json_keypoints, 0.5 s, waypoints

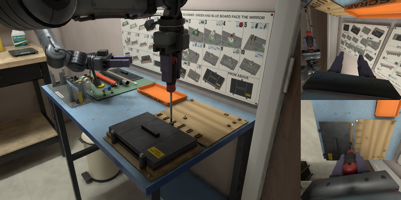R 269 -242 184, -1 -1 -100, 98 19 -1, 32. L 317 53 162, 70 -71 0, 71 70 0, 44. Base. Camera -147 -679 385, 56 72 -41, 78 -62 -3
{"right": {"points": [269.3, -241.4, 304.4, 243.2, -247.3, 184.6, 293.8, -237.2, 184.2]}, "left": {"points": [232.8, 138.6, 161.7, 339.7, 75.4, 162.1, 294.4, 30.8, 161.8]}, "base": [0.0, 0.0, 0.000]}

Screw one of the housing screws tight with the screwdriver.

{"right": {"points": [268.3, -243.0, 302.4, 259.4, -238.9, 182.4, 277.9, -246.8, 182.4]}, "left": {"points": [232.7, 139.2, 161.7, 339.5, 75.9, 162.1, 294.2, 31.4, 161.9]}}
